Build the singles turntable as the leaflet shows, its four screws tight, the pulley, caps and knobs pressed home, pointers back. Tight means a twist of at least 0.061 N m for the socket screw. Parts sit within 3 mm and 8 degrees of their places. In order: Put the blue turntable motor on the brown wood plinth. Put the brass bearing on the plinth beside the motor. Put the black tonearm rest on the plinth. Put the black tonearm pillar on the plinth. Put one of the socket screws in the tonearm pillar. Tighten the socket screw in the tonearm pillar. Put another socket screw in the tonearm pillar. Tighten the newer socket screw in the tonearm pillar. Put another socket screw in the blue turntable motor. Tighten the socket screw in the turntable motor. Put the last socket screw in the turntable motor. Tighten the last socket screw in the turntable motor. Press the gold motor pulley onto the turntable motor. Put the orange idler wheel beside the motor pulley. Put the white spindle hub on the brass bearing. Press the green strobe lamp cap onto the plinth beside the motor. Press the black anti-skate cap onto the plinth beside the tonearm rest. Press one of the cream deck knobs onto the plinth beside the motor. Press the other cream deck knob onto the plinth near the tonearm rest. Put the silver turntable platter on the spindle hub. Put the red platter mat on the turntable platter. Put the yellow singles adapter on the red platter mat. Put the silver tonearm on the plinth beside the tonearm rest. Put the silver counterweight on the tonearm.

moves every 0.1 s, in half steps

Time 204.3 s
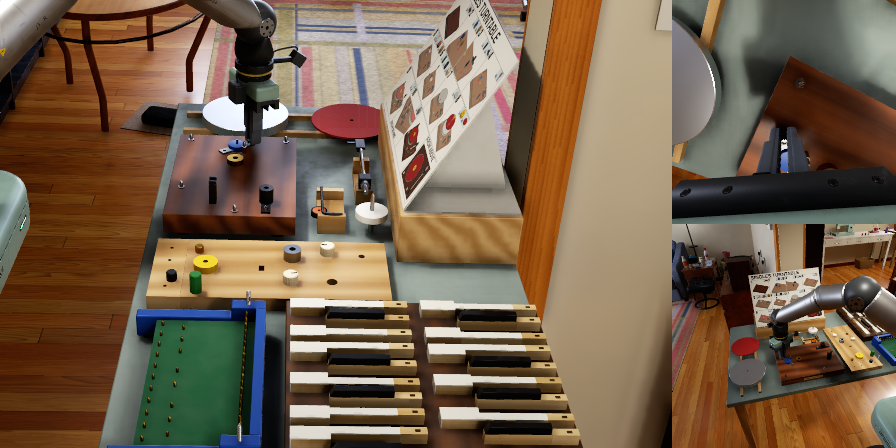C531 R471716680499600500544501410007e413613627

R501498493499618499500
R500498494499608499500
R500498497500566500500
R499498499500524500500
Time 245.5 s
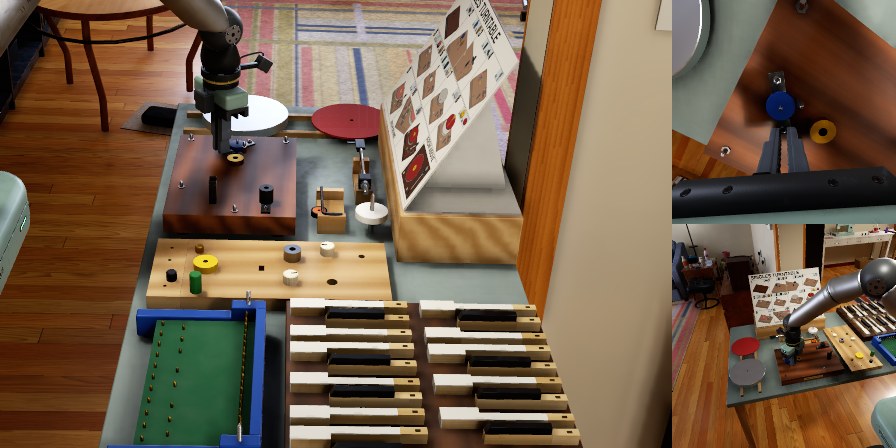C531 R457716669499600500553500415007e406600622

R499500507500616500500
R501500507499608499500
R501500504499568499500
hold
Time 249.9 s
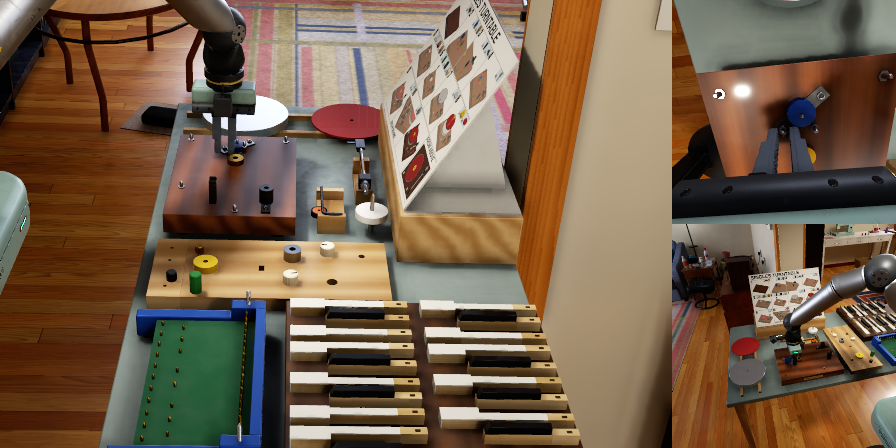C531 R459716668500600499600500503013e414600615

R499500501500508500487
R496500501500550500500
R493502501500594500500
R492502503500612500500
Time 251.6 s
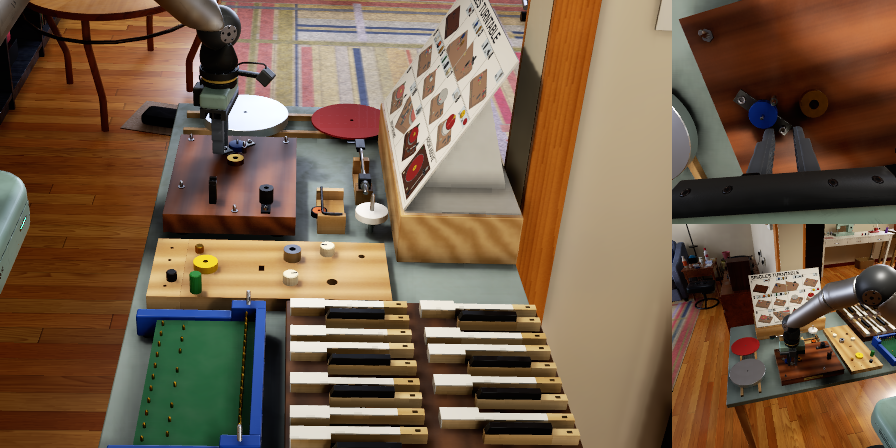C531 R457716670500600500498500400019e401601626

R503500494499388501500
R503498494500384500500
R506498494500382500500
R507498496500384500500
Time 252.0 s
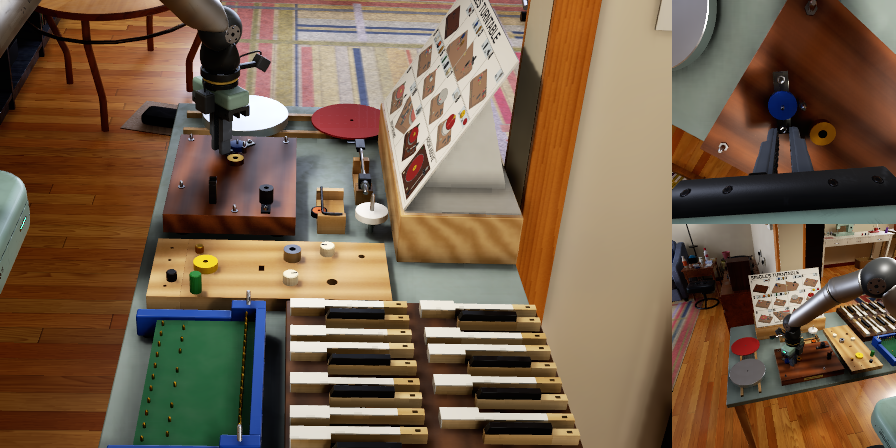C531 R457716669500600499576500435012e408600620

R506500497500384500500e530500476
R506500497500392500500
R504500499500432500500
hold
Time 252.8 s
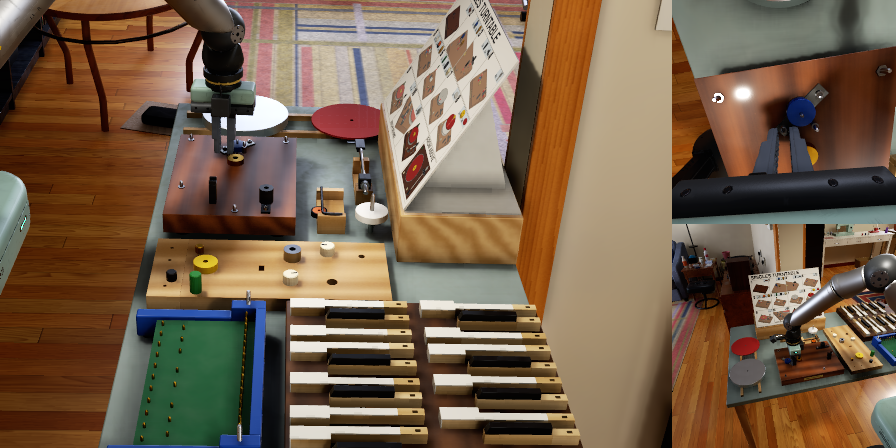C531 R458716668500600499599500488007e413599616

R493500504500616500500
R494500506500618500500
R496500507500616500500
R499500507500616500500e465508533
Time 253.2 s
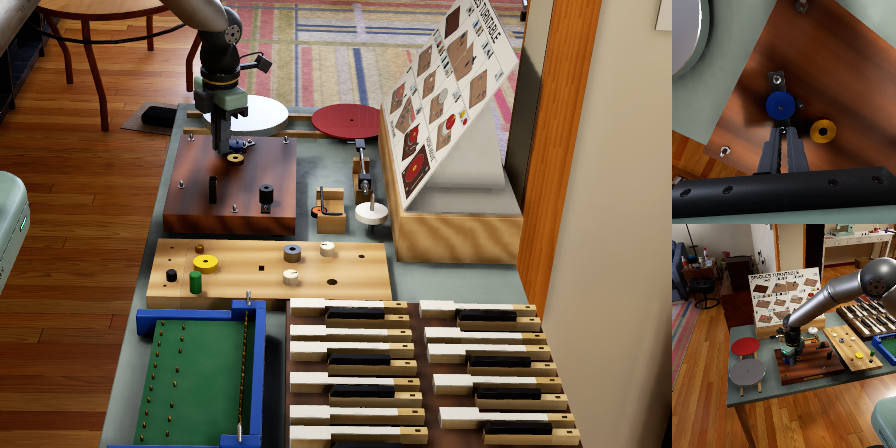C531 R457716669499600499553500415007e406600622

R500500508500616500500
R501500507501608499500
R501500504501568499500
R503500500
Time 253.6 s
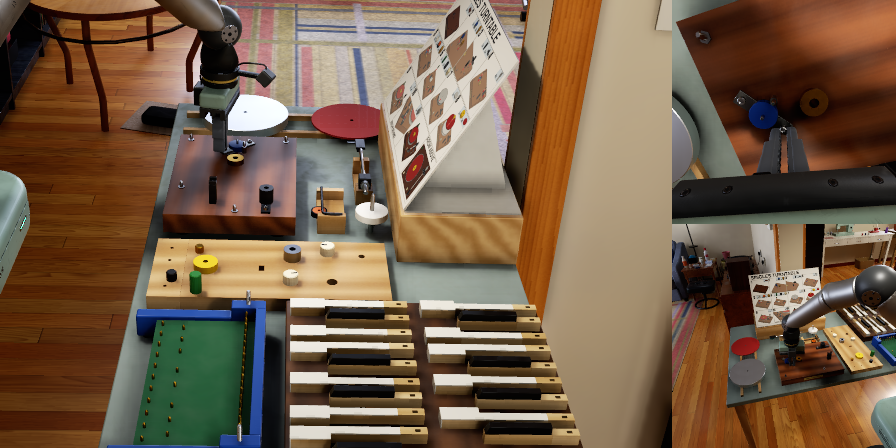C531 R457716671499600500483500401007e400602627

R503500500500504500500
hold
hold
R503500494499448499515
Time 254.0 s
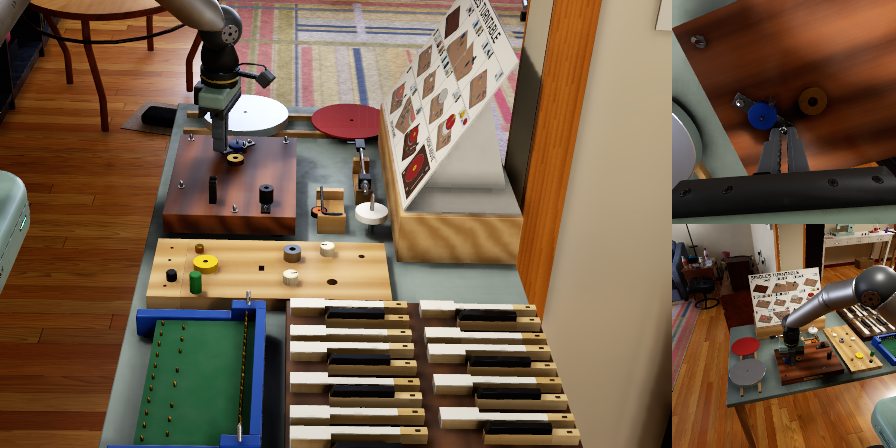C531 R457716671499600500481500402007e400602627

R503500491501400499506
R503500491500384500500
R503502494500382500500
R504500496500382500500e528496474
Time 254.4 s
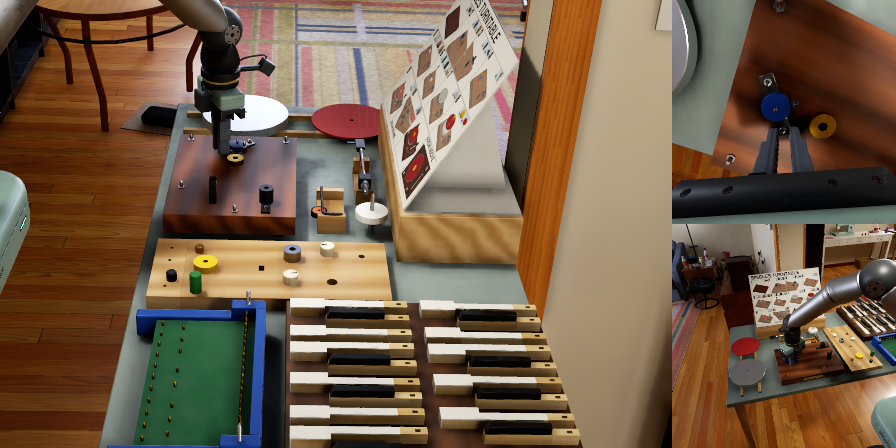C531 R457716669499600500559500419013e407600621

R506498494500382500500
R506498497500382500500
R508500497500392500500
R504500499500434500500
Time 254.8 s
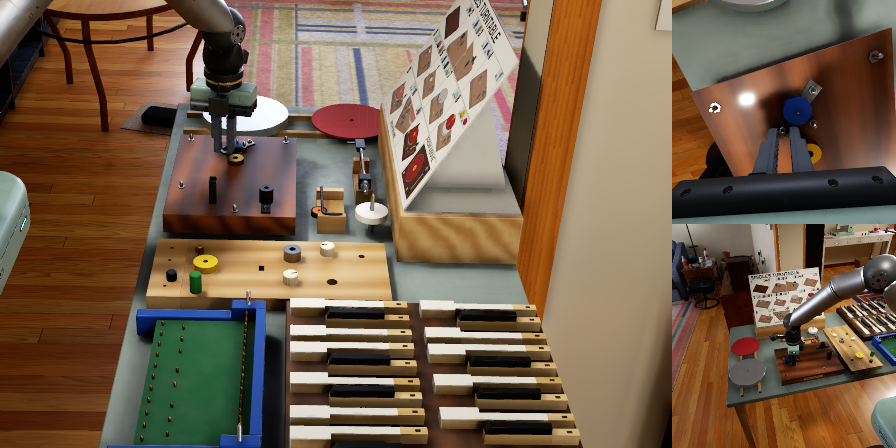C531 R459716668500600499600500493013e413600615

R500500500500478500500
R500500500500496500500
hold
hold
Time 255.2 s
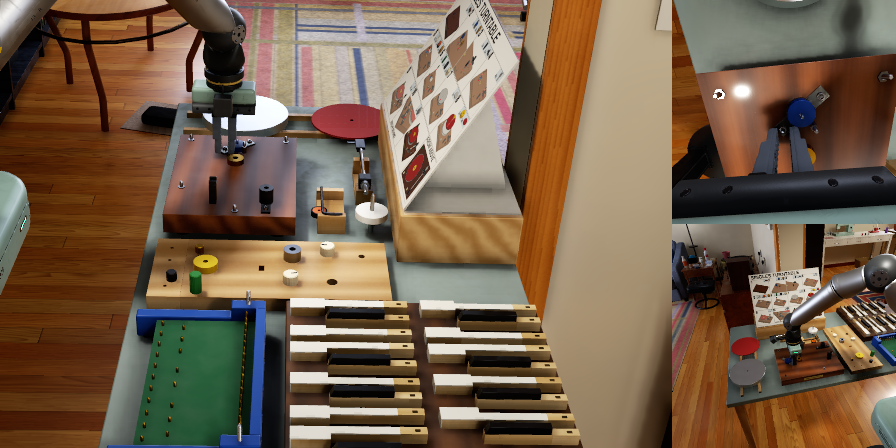C531 R459716668500600500600500503013e414600615

R496502499500550500487
R493502501500600500500
R493500504500616500500
R494500506500616500500
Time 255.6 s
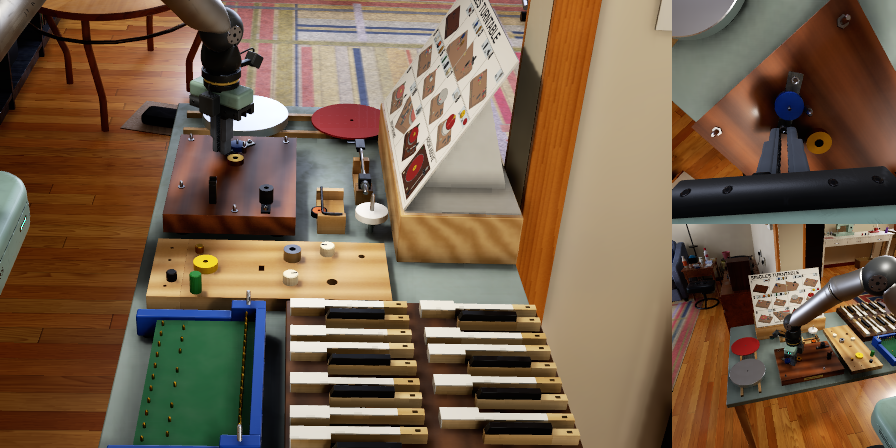C531 R457716669500600500579500438007e410599618

R497500506500618500500e462506533
R499500507500618500500
R499500507500616500500
R501500507500608500500
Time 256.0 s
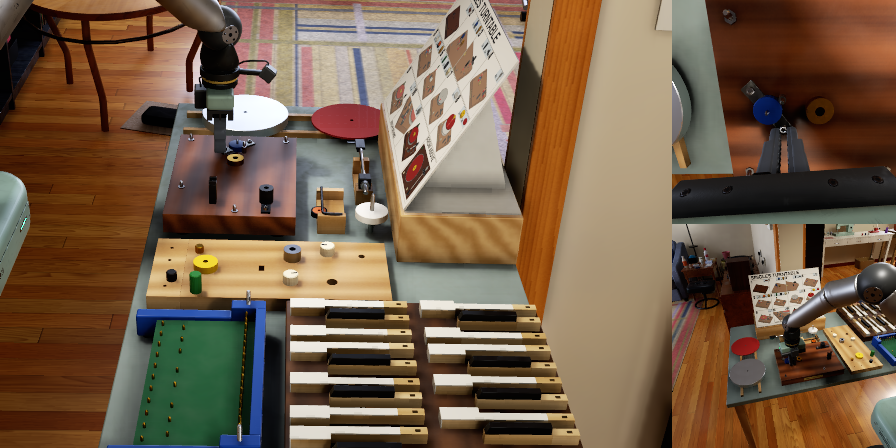C531 R457716670499600500512500401007e402601625

R503500503499568499500
hold
hold
R501500499500500500500
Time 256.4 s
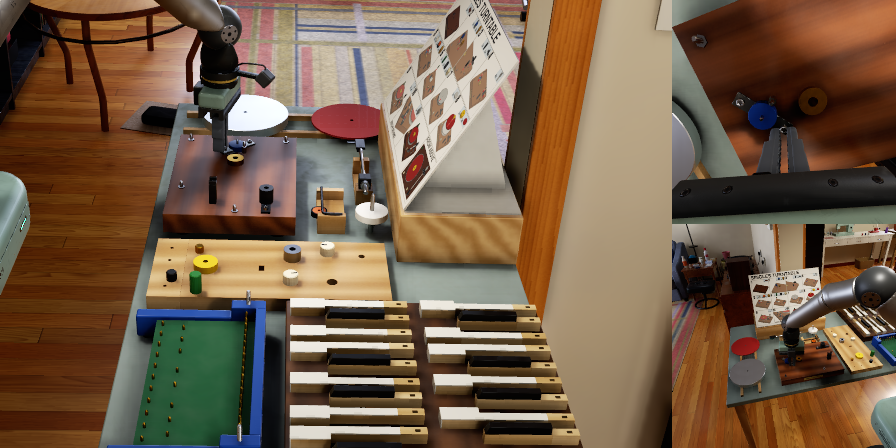C531 R457716671499600500482500402007e400602627

R503500497500492500514
R501500493500450500505
R500500492500404500500
R500500494500386500500
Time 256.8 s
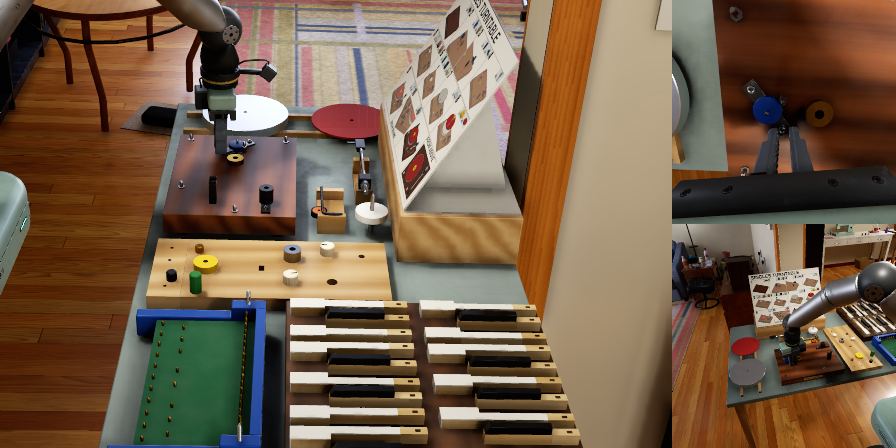C531 R457716669499600500529500404012e403601624

R503500494500384500500
R506500494500382500500
R507500496500384500500e530496476
R506500497500384500500e528498477
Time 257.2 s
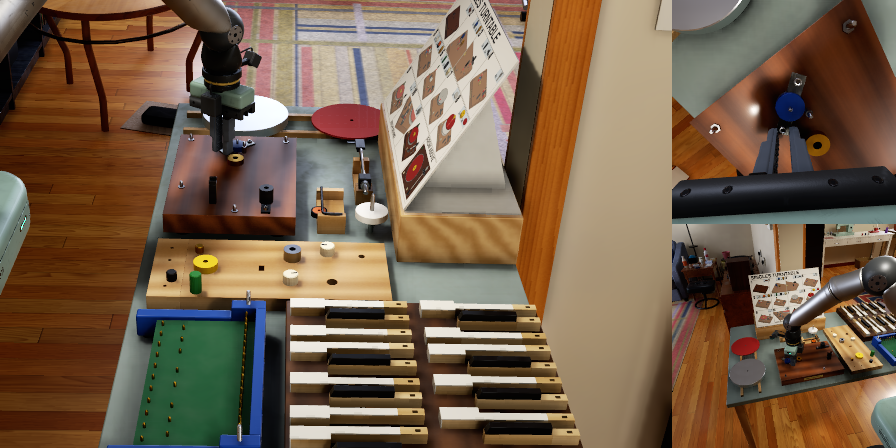C531 R458716669500600499593500462012e410600618

R504500499500392500500
R504500499500434500500
R501500501500476500500
hold
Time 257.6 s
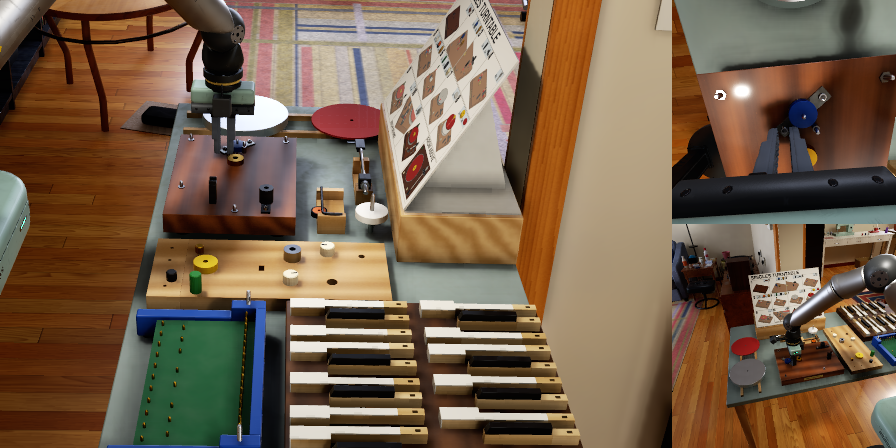C531 R458716669500600499600500503012e414600615

hold
R499500499500550500488
R494500500500600500500
R492500503500616500500
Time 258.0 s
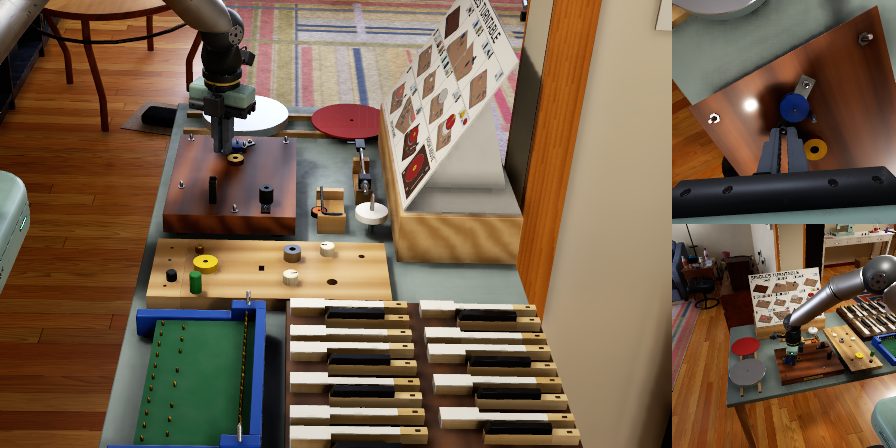C531 R458716669500600499590500457007e411599617

R493500504500616500500
R497500506500618500500
R497498506500616500500e463508531
R500498506500616500500
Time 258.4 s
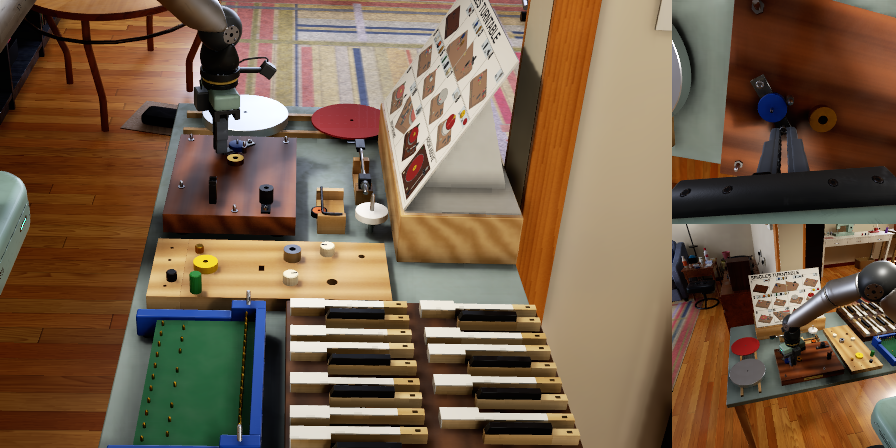C531 R457716670499600500523500403007e404601624

R503498506500610500500
R503498503500568500500
hold
R503498497500502497500
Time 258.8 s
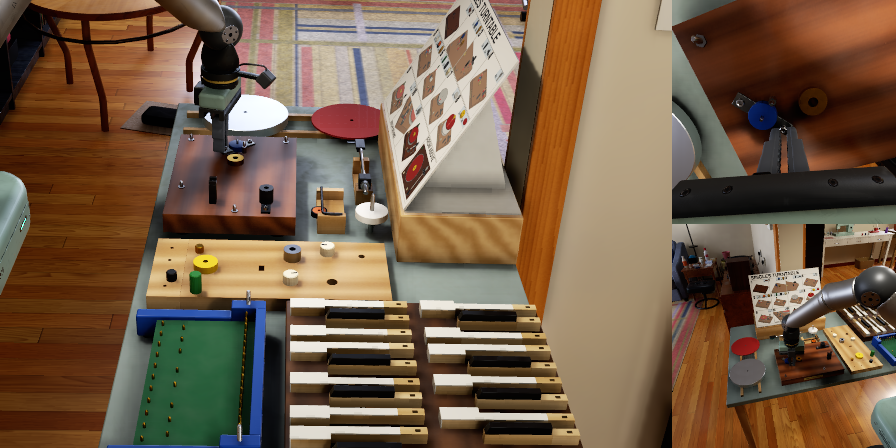C531 R457716671499600500482500402007e400602627

hold
hold
R503498494500450500514
R504498490500400500506
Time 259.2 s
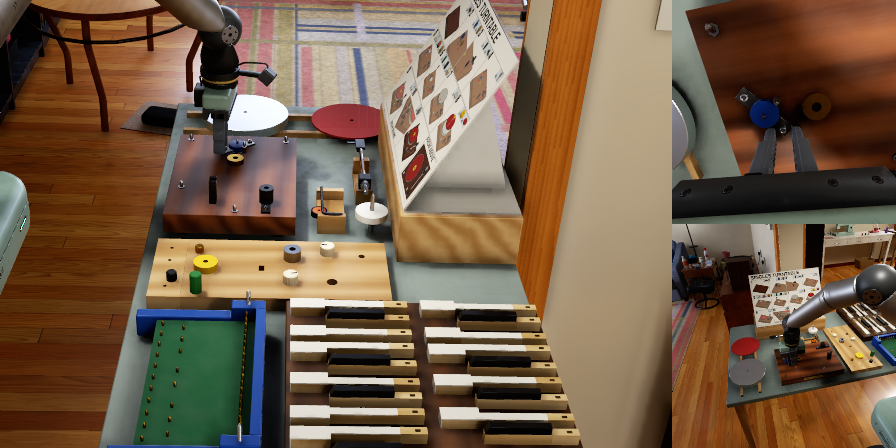C531 R457716670499600500507501400018e401601626

R504500490500382500500
R501502493499382499500
R504500496499382499500
R506498497500384500500e528496477
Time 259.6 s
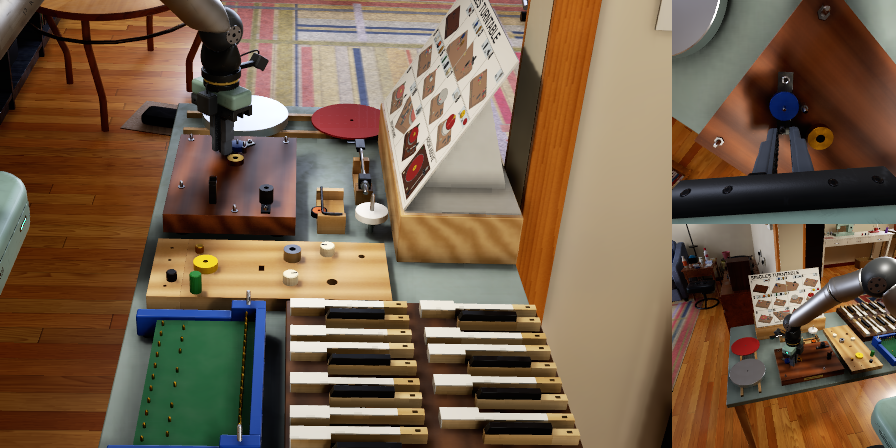C531 R458716669500600499582500443013e408600619

R506500497500384500500
R504500499500392500500
R504500499500434500500
R503500500500476500500
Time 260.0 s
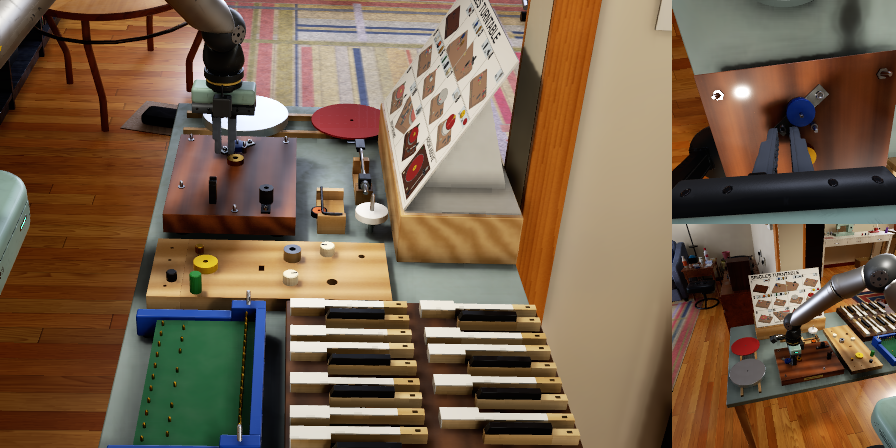C531 R459716668500600500600500503013e414599615

hold
hold
R497500500500550500487
R493500501500600500500
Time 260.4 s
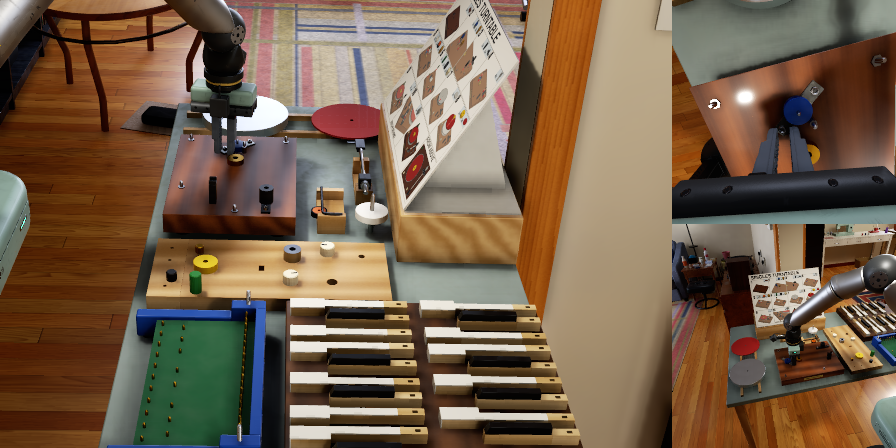C531 R458716668500600499598500478007e413600616

R492500503500616500500
R496500504500618500500
R497500506500616500500
R500500506500616500500e465508530
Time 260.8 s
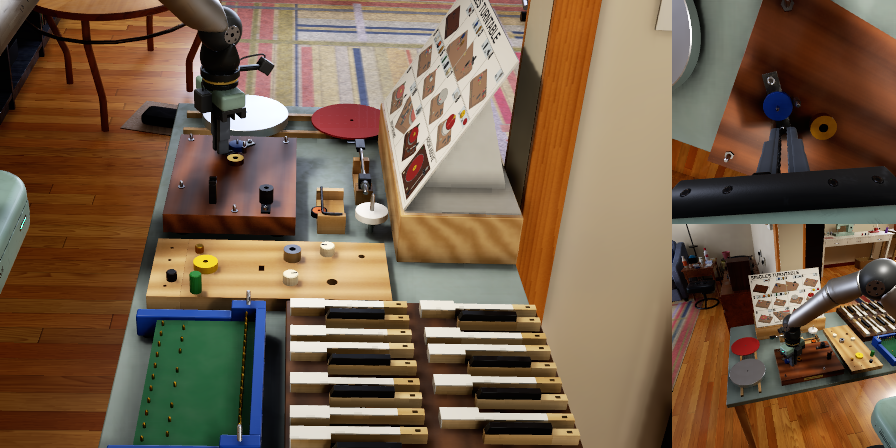C531 R457716670499600500544500410007e406600622

R501500507500616500500
R503498506500610500500
R504498504500568497500
R503498500500524497500
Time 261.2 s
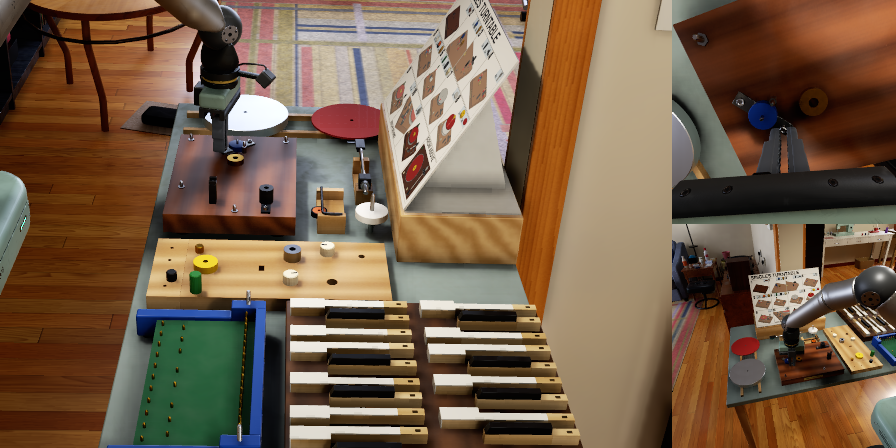C531 R457716671499600500482500402007e400602627

hold
hold
R504498496500448500514
R506500491500400500505
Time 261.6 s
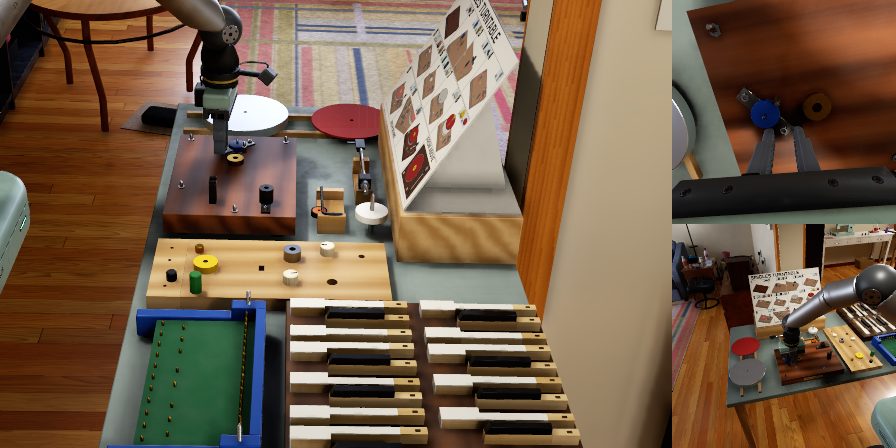C531 R457716670499600500507500400019e401602626

R504500490500384500500
R501500493500382500500
R504500493500382500500e527496476
R506500494500384500500e527498476
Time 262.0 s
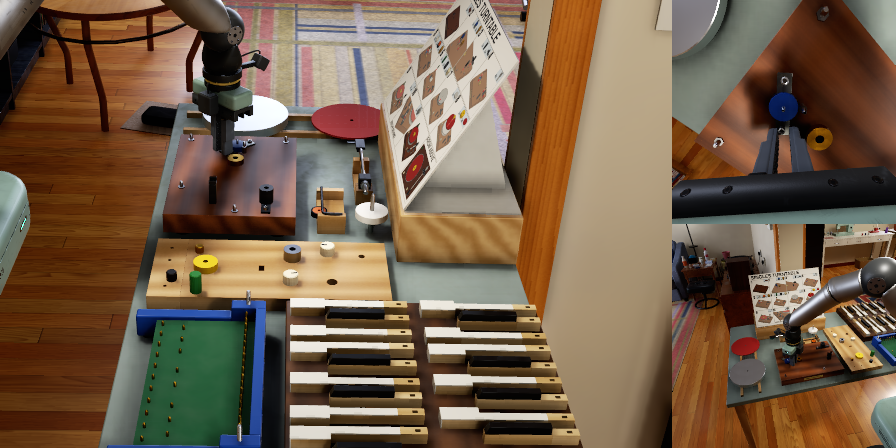C531 R458716669499600500575500434012e408600620

R506500497500384500500
R507500499500392500500
R504502499500432500500
hold
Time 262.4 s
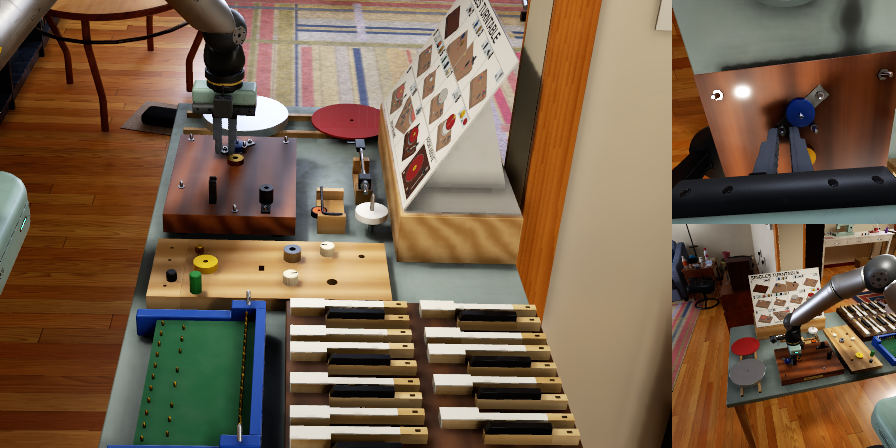C531 R459716668500600500600500503012e414600615

hold
R500500500500500500500
hold
R500500500500508500488
R497500500500550500500
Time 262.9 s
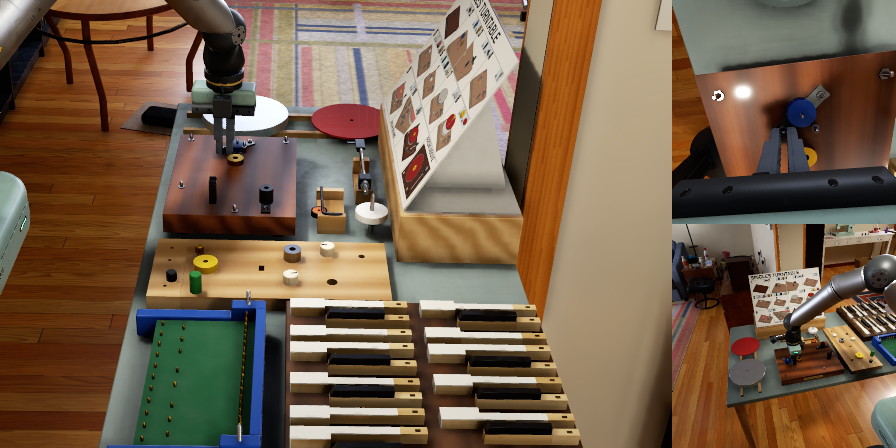C531 R459716668500600499600500496007e414600615

R496500501500594500500
R494500503500614500500
R497500506499618499500
R497500506499620499500
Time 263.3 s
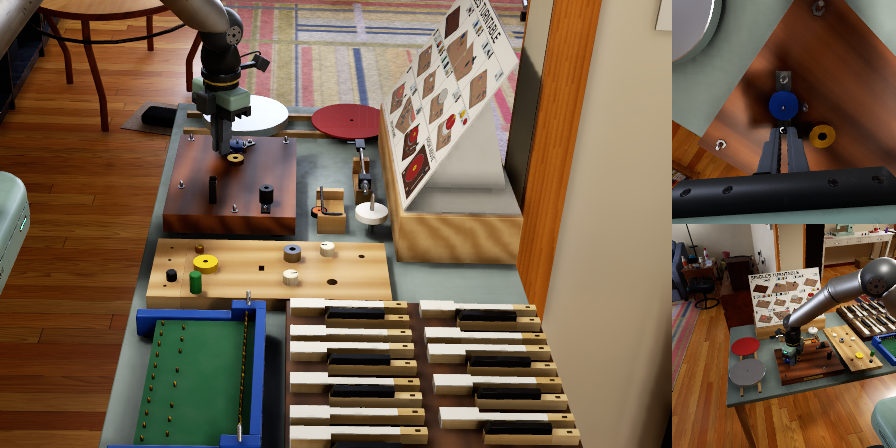C531 R457716669499600499563500423007e408600620

R499500507501620499500e462506533
R501500507501618499500
R503498506500610500500
R504498504499568499500
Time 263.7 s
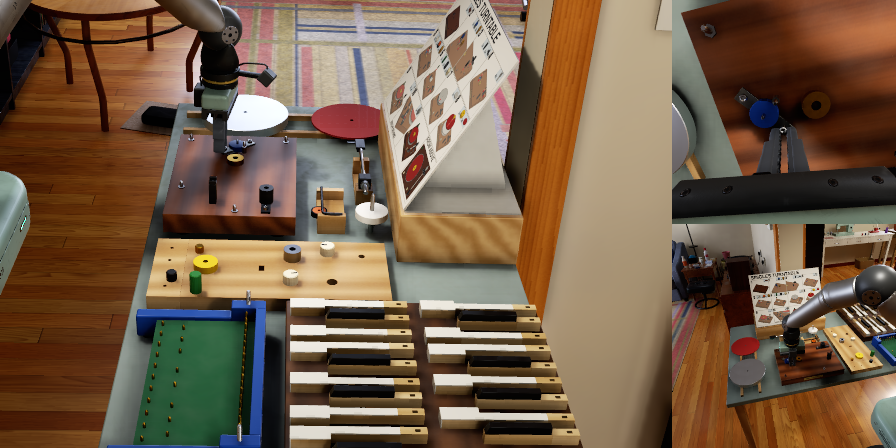C531 R457716671499600500487500401007e401602626

R503498500499524499500
hold
R504498499501502499500
hold
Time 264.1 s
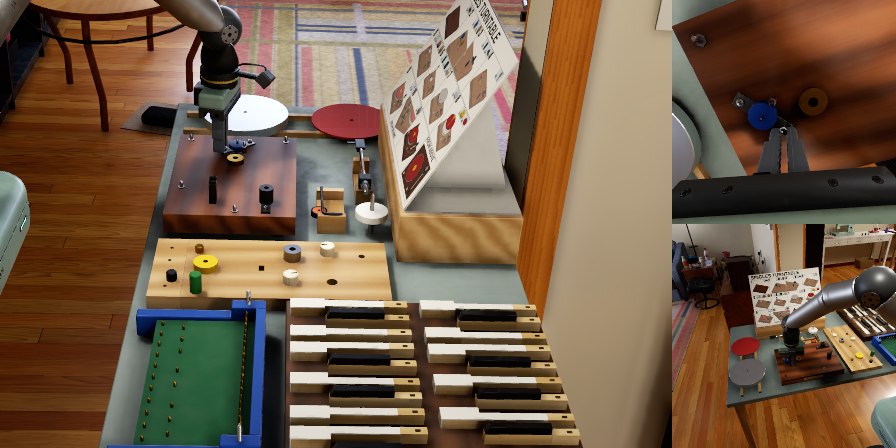C531 R457716671499600500482500402007e400602627

hold
R503500494500450500514
R504500490500400500506
R504500490500384500500
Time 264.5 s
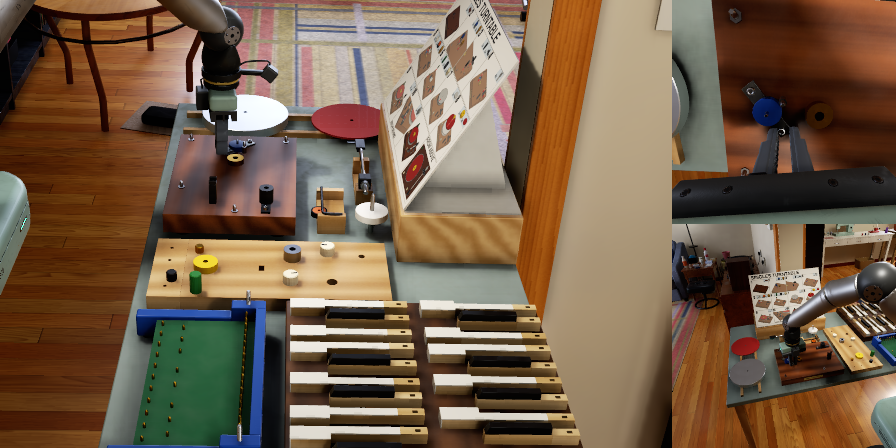C531 R457716669499600500529500404013e403601624

R503500494501384499500
R504500496501384499500
R506500494500384500500e527496476
R506500497500382500500
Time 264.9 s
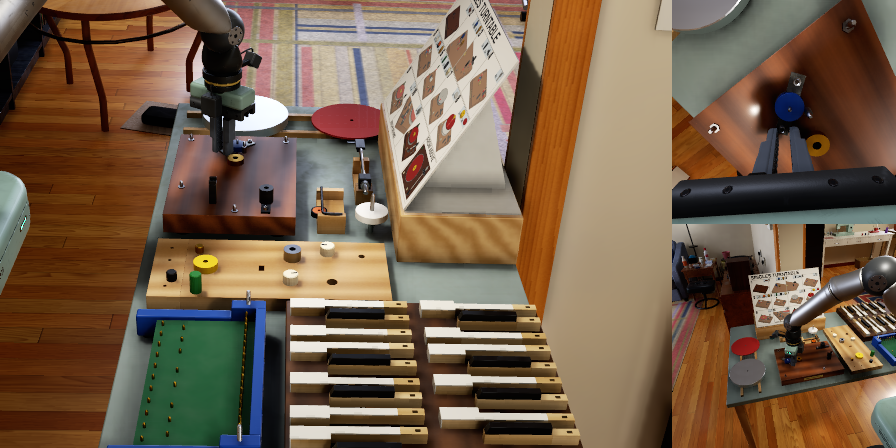C531 R458716668500600500593500462013e410600618

R507500499500392500500
R506500500500434500500
R500500500500476500500
hold
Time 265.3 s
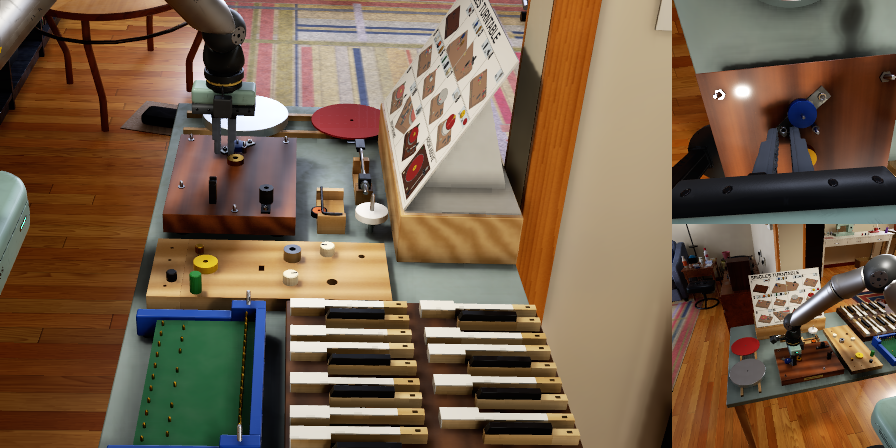C531 R459716668500600500600500504013e414600615

R501500499
hold
hold
R497500500500550500487
R494500503500600500500
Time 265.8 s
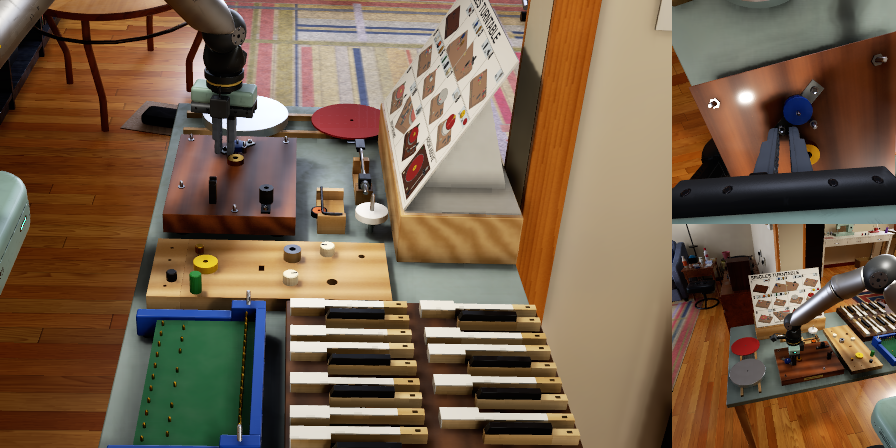C531 R458716668500600500597500478008e413600616

R492500506500616500500
R496500507500618500500
R499500507500618500500
R500500508500618500500
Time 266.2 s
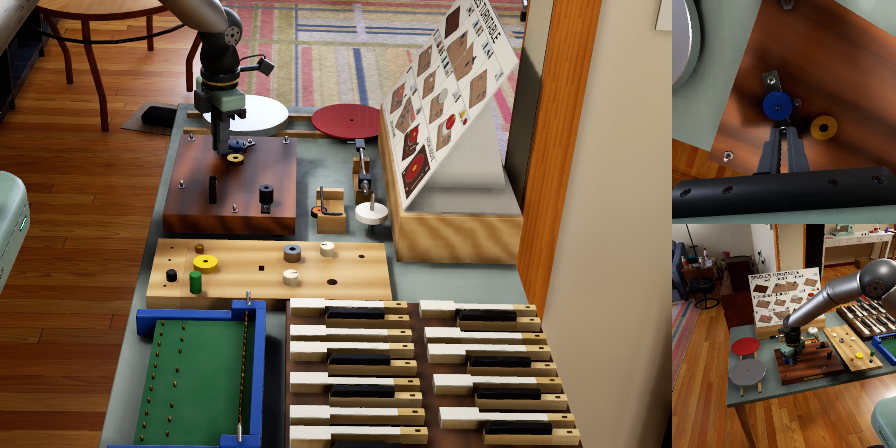C531 R457716669499600500544500410007e406600622

R501500507499618499500e463512534
R504500507500610497500
R504500504501568499500
hold
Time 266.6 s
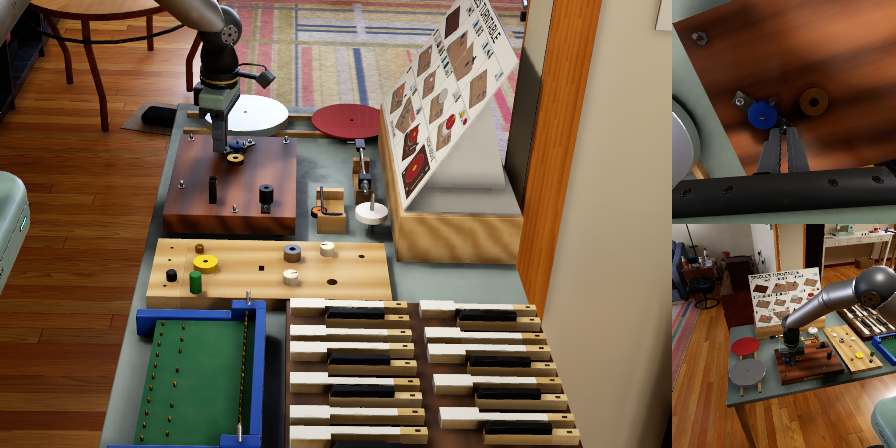C531 R456716671499600500483500402007e400602627

hold
R504500499499502499500
hold
hold
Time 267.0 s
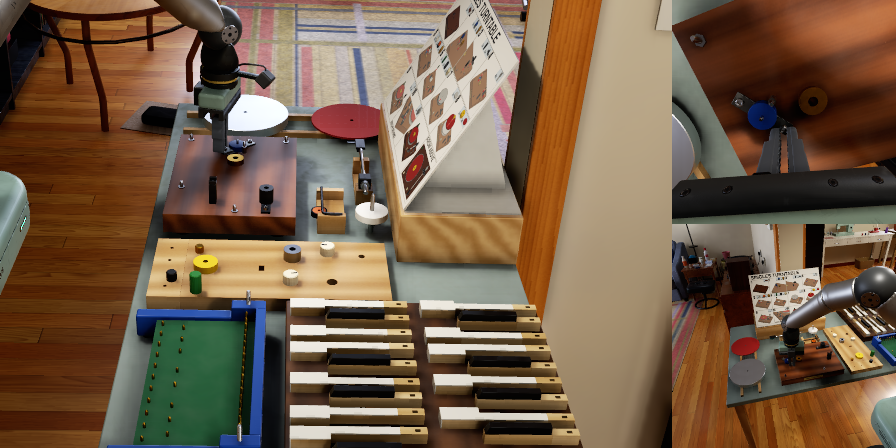C531 R456716671499600500482500402007e400602628

R504500496501450499514
R506500491501400499505
R504500490500382500500
R501500493500382500500
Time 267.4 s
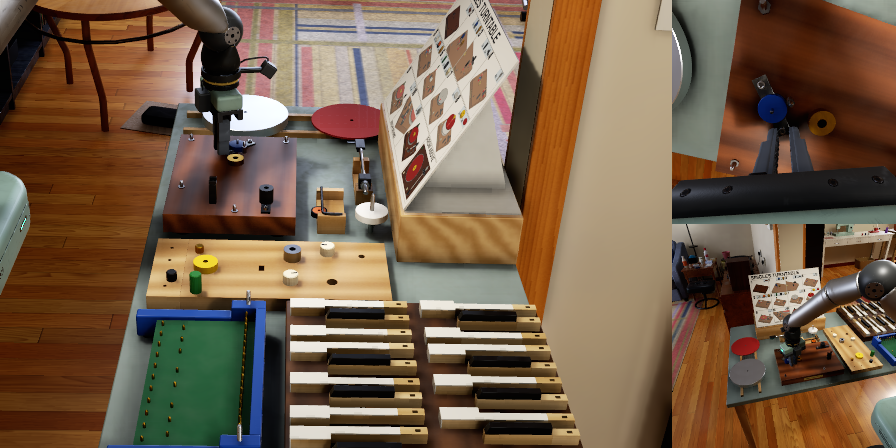C531 R457716669499600500540500408012e405600623

R504500496500384500500e527494476
R504500496500384500500
R504500499500382500500
R508500497500392500500
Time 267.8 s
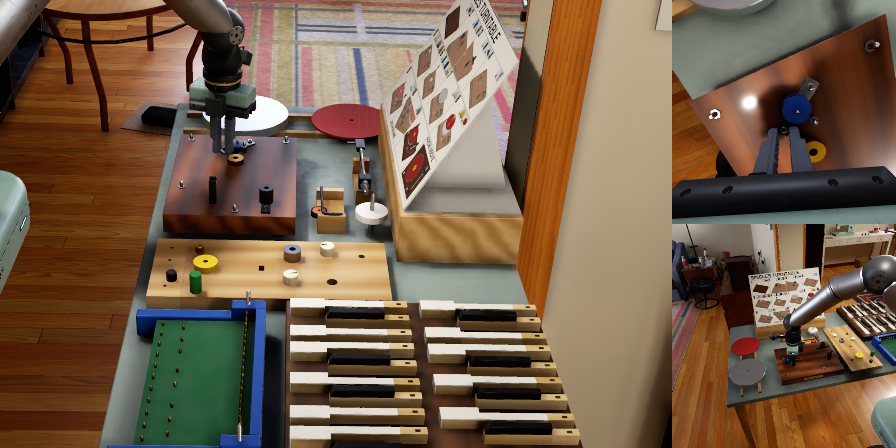C531 R458716669500600499599500483012e412600617

R506500500500434500500
R500500500500478500500
R500500500500496500500
R501500499
